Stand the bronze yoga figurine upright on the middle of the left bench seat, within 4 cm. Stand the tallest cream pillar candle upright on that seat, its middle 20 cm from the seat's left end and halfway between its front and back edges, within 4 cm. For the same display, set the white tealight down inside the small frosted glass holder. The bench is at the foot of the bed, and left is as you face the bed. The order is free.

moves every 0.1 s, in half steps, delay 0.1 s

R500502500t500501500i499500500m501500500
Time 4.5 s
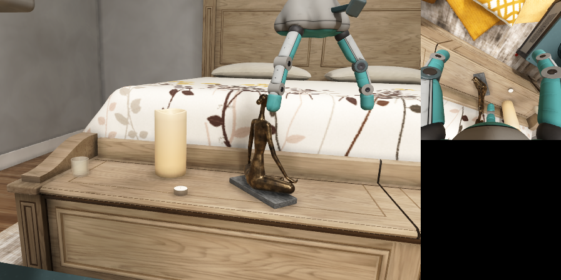C513 R542512394500600498402500519184t500394679i591553679m409553679e467368379

R490520509t500512500i490494500m510494500
R477532523t500508503i490494504m510494504
R460548540t500503499i497498499m503498499
R447562555t500507499i493496499m507496499
R437568562t500507498i495497498m505497498
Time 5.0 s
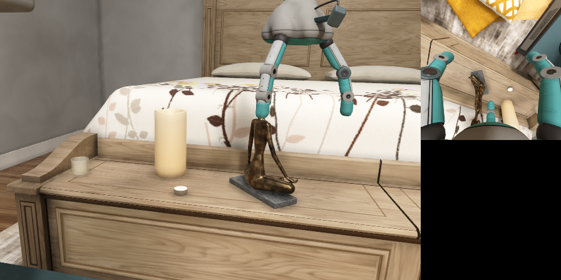C513 R536517400500600498402500519173t500402680i583548681m417548681e466368382

R436568564t500509500i492496499m508496499
R436568564t500508499i491495499m509495499
R438570564t500507500i491495500m509495500
R437568562t500506500i490494500m510494500
R437568560t500506500i490494500m510494500
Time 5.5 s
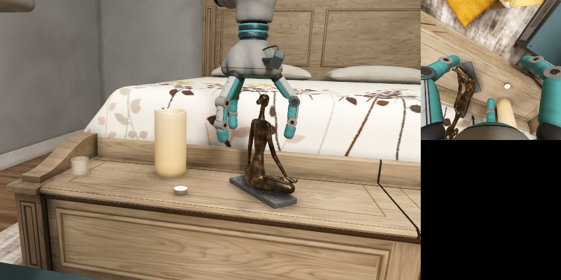C513 R519533418500600498402500519143t500416679i570540679m431540679e462375394

R439566560t500507500i490494500m510494500
R437568558t500508500i490494500m510494500
R437570560t500509500i490494500m510494500
R437568562t500509500i490494500m510494500
R435568562t500509500i490494500m510494500
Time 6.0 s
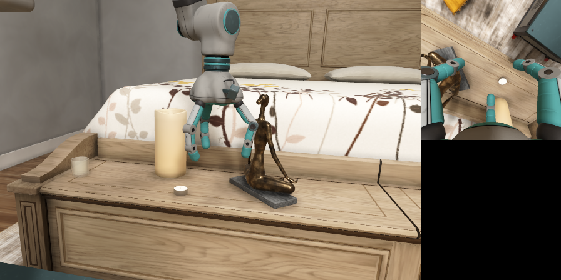C513 R502549434500600498402500519112t500428679i554531679m446531679e456385407

R437568562t500509500i490494500m510494500
R441568559t500512500i489494500m511494500
R443564559t500512500i489494500m511494500
R453554547t500512500i495497500m505497500
R470538530t500512500i495497500m505497500
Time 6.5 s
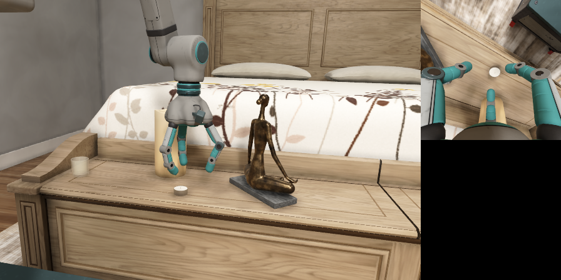C513 R485564450500600498402501519077t500445679i539523679m461523679e447398420

R485524515t500512500
R492516506t500505498i490495497m510494497
R496514500t500512495i481489492m519489492
Rt500504500i496497499m504498499
Rt500509499i493496498m507496498
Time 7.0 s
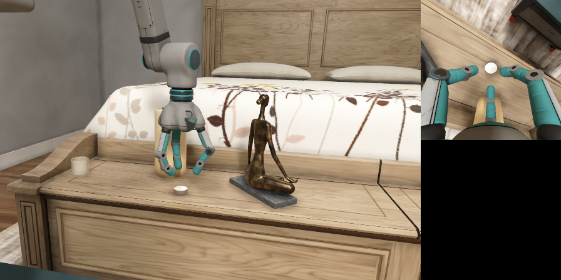C513 R482567453500600498402500519044t500461676i525515675m475514675e444401423

Rt500496503i512507505m488507505
hold
hold
R500512500
R500516500
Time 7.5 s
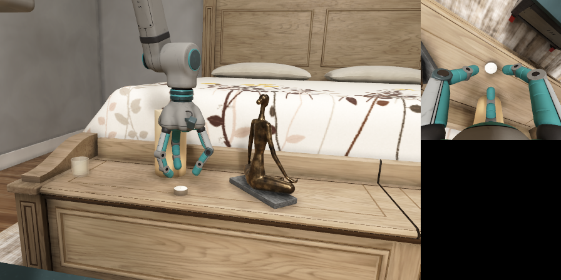C513 R482567453500600499402500519061t500459679i535520679m465520679e444401422

R500520500
R500518500
R500514500
hold
hold
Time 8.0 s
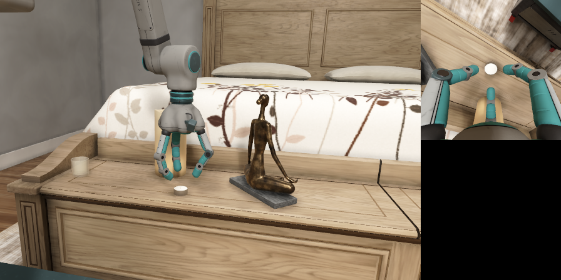C513 R482568453500600498402500519062t500459679i536521679m465521679e444403423

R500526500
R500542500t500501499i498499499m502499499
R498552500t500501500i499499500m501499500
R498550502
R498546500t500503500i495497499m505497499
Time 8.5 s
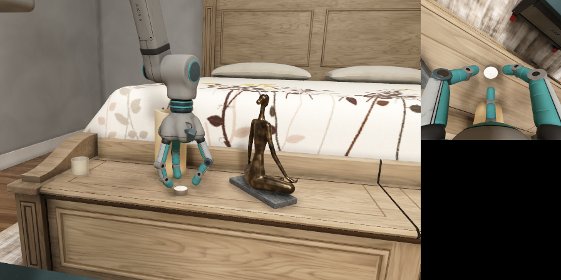C513 R482575453500600498402500519060t500460678i535520679m466520679e445408423

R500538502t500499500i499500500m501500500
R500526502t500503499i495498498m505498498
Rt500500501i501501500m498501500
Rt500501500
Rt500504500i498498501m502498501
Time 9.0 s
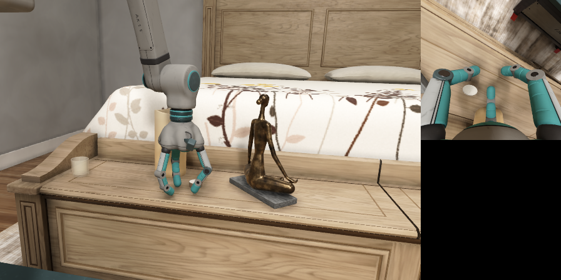C513 R482580454500600498402500519054t500462678i531518678m469518678e445414424

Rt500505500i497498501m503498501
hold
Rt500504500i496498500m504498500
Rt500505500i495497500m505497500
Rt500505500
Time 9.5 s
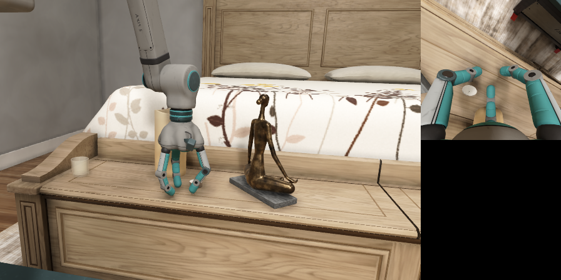C513 R482580454500600498402500519046t500468679i528516679m471516679e445413424

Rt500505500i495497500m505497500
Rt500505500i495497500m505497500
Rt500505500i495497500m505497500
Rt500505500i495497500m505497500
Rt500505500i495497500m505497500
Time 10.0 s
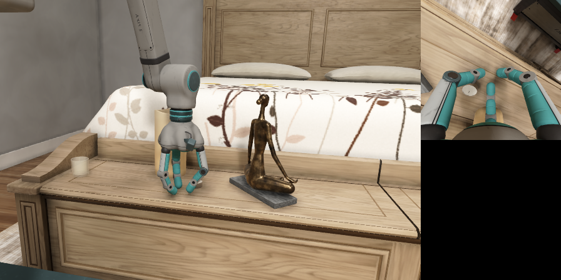C513 R482580454500600499402500519029t500476679i521512679m479512679e445413424

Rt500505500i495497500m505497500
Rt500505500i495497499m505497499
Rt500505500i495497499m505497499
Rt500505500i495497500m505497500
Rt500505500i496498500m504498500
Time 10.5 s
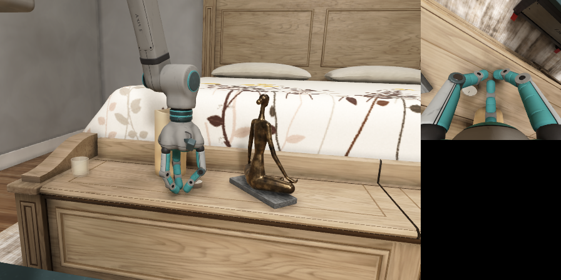C513 R482580454500600499402500519013t500484679i514508679m486508679e445413424

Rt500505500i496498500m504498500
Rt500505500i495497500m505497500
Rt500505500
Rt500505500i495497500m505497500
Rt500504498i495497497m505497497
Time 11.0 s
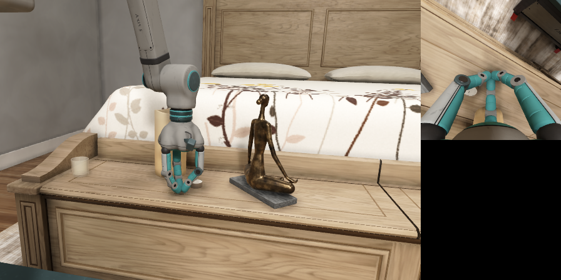C513 R482580454500600499402500519001t500490680i509505680m491505680e445413424

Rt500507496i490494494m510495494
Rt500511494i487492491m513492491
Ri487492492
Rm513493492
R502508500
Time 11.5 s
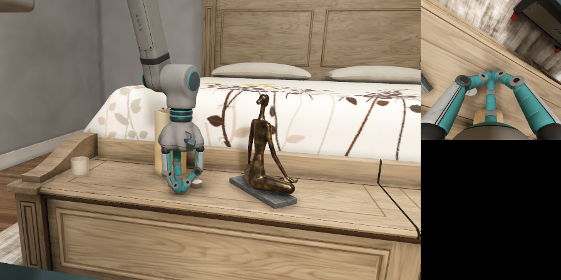C513 R482580454500600499402500519000t500492679i507505680m492505679e445413424

R504488506500502500500t500507496i491495494m509495494
R513466517500504500500t500500498i499499497m502499497
R530464542500514500500t500487499i514507499m487507499
R544476560500524500500t500492500i505502500m495503500
R539488556500522500500t500486501i513507501m487507501
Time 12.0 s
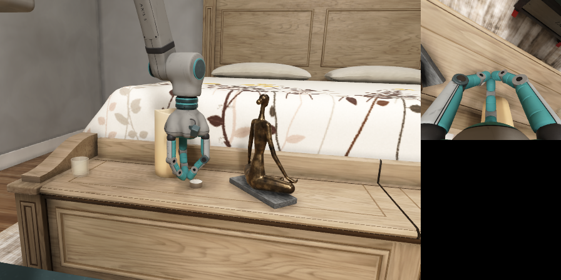C513 R486571460500600499404500526009t500485678i513507678m488507678e445409424

R528498538500514500500t500479501i518511501m482510501
R515506519t500478500i520512500m480511500
R507506510500502500500
hold
hold
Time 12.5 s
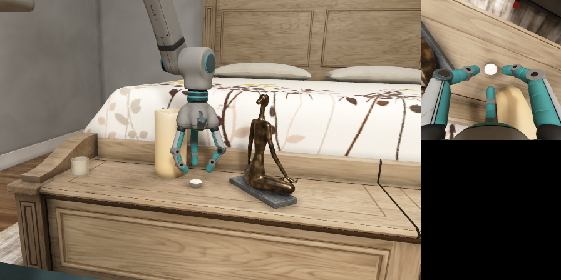C513 R492568467500600498406500535059t500460679i534520679m466519679e446411425

R500512500
hold
R500514500
R500526502
R502540502t500501500i498499500m502499500
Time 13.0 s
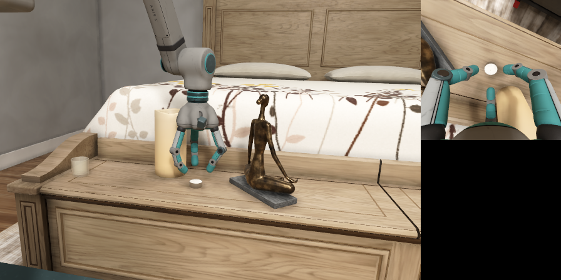C513 R492569467500600499406500535062t500459679i536521679m464520679e446411425

R502548500t500504499i494497498m506497498
R502550500t500501500i499499500m501500500
R502544500t500503499i496497499m504498499
R500536500t500500501i501501501m499501501
R500526500
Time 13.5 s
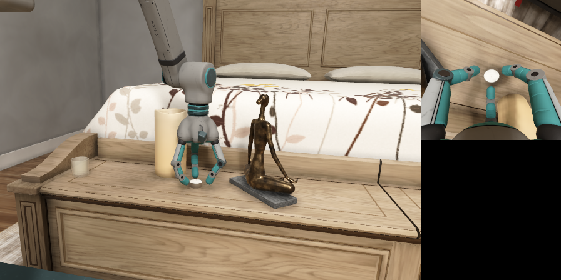C513 R492578468500600498406500535055t500462678i532518678m468518678e446421425

hold
hold
Rt500506500i495497500m504497500
hold
Rt500506500m504497500
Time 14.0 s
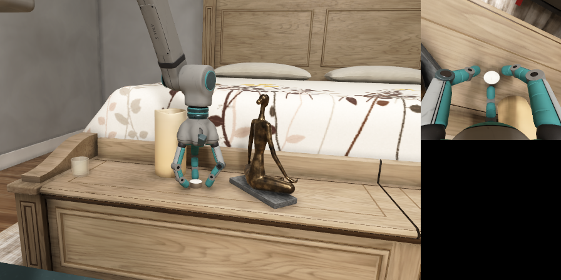C513 R492580468500600499406500535052t500465679i531518679m469518679e446422425

Rt500506500i495497500m505498500
Rt500506500i495497500m505498500
Rt500506500i495497500m505498500
Rt500506500i495497500m505497500
Rt500506500i495497500m505497500
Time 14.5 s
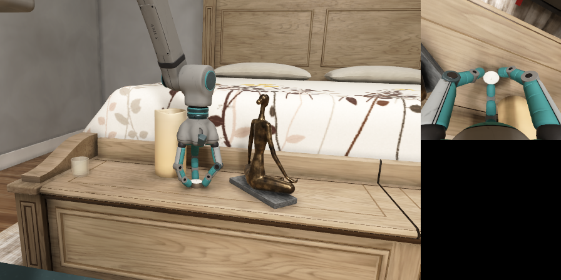C513 R492580468500600499406500535037t500473679i524514679m475515679e446422425

Rt500503498i497498498m503498498
Rt500505497i493496496m506496496
Rt500508495i489493493m510494494
Rm511494495
Rt500508496
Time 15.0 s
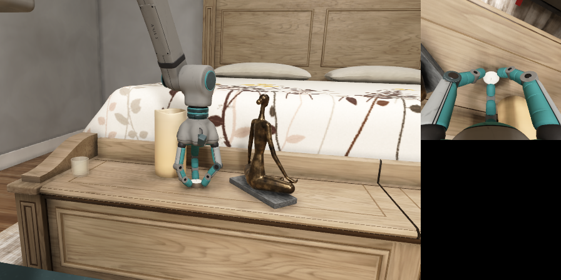C513 R492580468500600499406500535033t500476679i523513679m476514679e446422425

Ri490494495
hold
hold
R492488494
R479468487
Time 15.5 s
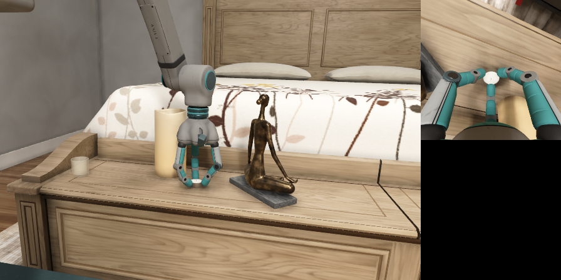C513 R492580468500600499406500535032t500476679i523513679m476514679e446422425

R452468471
R421486450
R403494454
R396496470
R393494492
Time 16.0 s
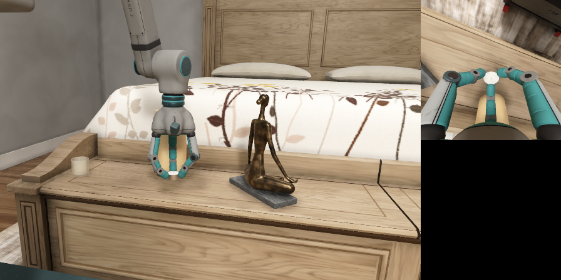C513 R473571458500600499406501535032t500476679i523513679m476514679e440405425

R392492508
R395490518
R393492520
R391492522
R391494520
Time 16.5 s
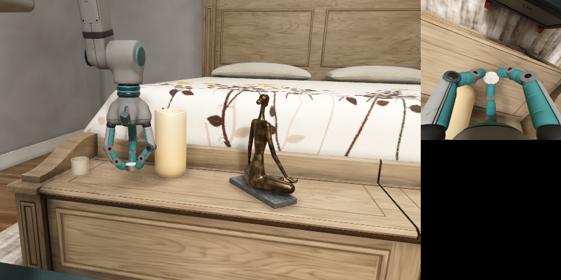C513 R444565461501600499406501535032t500476679i523513679m476514679e421396429

R393496526
R398494538
R405494548
R409494557
R416498567
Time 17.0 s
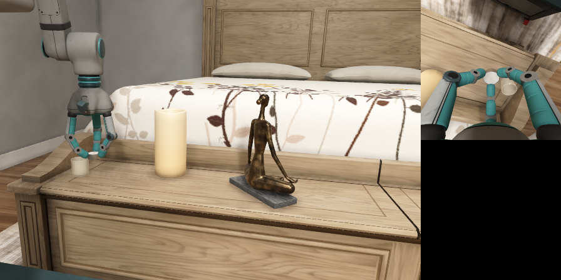C513 R416561470501600499406501535032t500476678i523513679m476514679e401392430

R426500570
R451502555
R476506533
R491510517m512495494
R496510508
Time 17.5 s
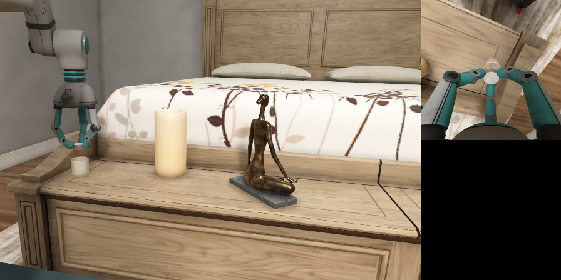C513 R402559484500600498406501535032t500476678i523513679m476514679e391395432

hold
hold
hold
R500530498
R498546496
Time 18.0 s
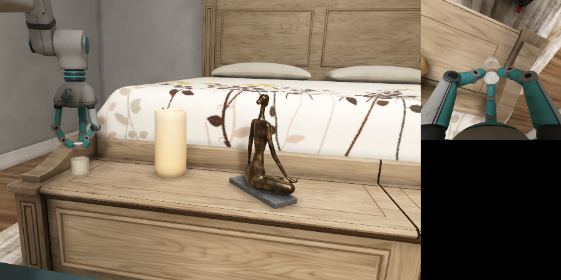C513 R402559485500600499406500535032t500476678i523513679m477514678e391396432

R498548496t500507497i489495495m510494495
R500536500
R502534498
R500530500
R500522500
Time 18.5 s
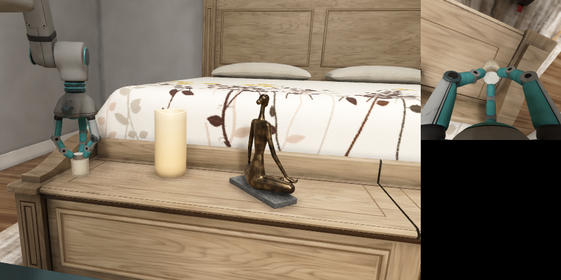C513 R402567484500600498406500535032t500476678i523513679m476514678e391402433

R500514500
hold
hold
R500510500t500504499i494498498m506497498
R500508502t500499500i500499500m501500500
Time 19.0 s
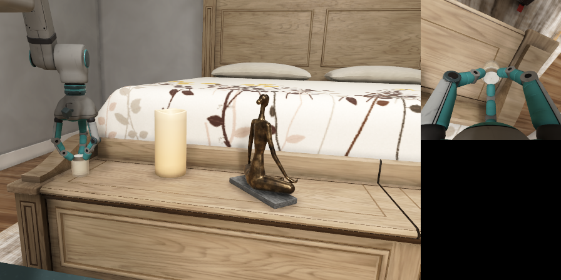C513 R402568484500600499406500535032t500476678i523513679m476514678e390404434

Rt500498500i502501500m498501500
Rt500496500i504502500m497502500
Rt500492499i506504499m494504499
R500506500t500496500i502502500m497501500
R504486500t500494500i504503500m496502500
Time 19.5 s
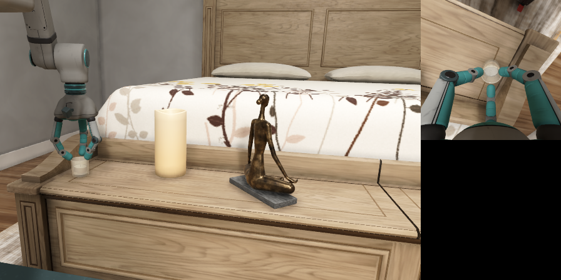C513 R402567484500600499406500535041t500471679i527515679m473516679e391404434

R514464501t500493500i505503500m495502500
R534444502t500488500i510505500m491505500
R552434501t500495500i505502500m496502500
R560428503t500487500i512507500m488507500
R564428502t500495500i505503500m495503500
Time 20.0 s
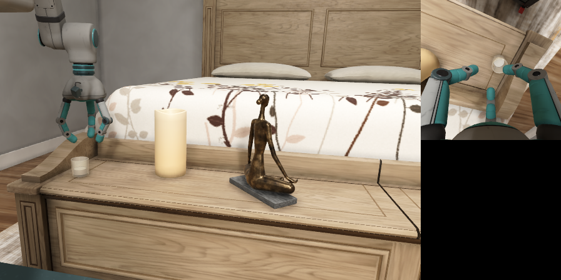C513 R408554485500600499406500535063t500458679i535520679m465520679e395391431

R566430506t500484500i514508500m486508500
R569434510t500496500i505503500m495503500
R577440512t500486500i513508500m487508500
R583448513t500496500i505503500m495503500
R589460515t500485500i514508500m487508500
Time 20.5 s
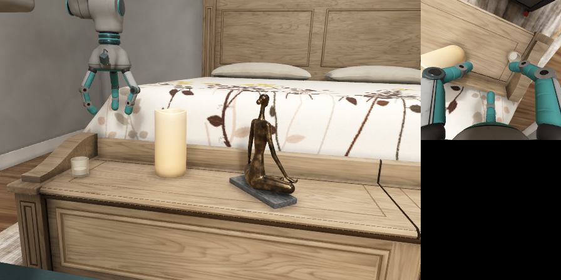C513 R429530487499600499406500535096t500442679i550529679m450529679e406376425

R593472519t500495500i504502500m496502500
R599486518t500485500i513507500m487507500
R601496518t500495500i504502500m495503500
R599506520t500490500i510506500m490506500
R591516519t500494500
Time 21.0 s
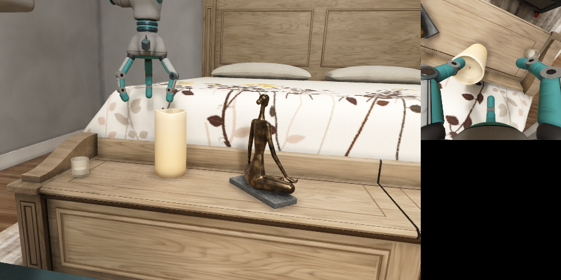C513 R456522492499600499406500535125t500427679i562536679m438536679e419376424

R567518512
R539518508
R518516507
R508514502
R504512500
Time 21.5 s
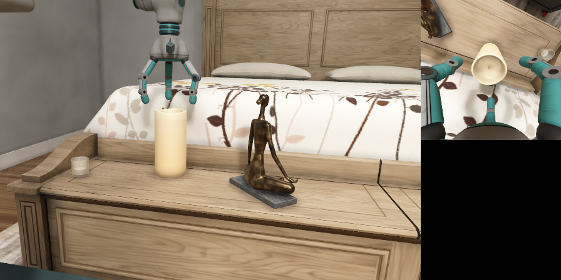C513 R469524495499600498406500535137t500422679i568539679m432539679e427383426

hold
hold
hold
R500532500
R504554502t500504500i496498500m503498500
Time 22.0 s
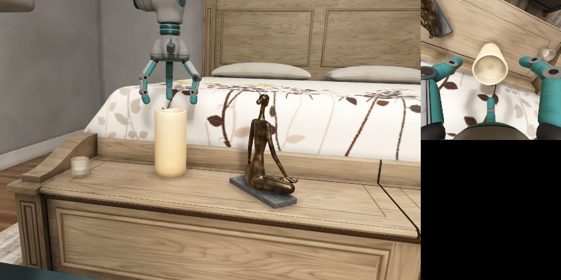C513 R469524495500600499406500535137t500422679i568539679m432539679e427383426

R504576502
R502582504t500506500i497499500
R500574498t500513500i488493500m513492500
R500554500t500502500i497498500m503498500
R500532502t500497500i498499500m502499500
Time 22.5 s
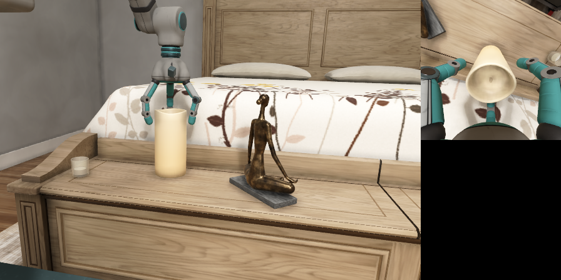C513 R470540495500600498406500535117t500432679i560535679m440534679e429395430

Rt500495500i504502500m496503500
hold
Rt500504500i495497500m505497500
Rt500512500i490494500m510494500
hold
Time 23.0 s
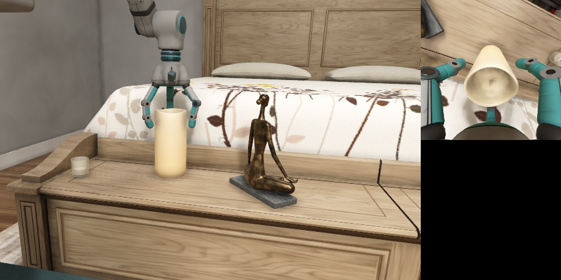C513 R470542495500600499406500535118t500430679i559534679m441534679e429397430

Rt500511500i490494500m510494500
Rt500512500i490494500m510494500
Rt500512500i489494500m500500499
Rt500501499i498499499m502499499
Rt500510497i486492496m515491496
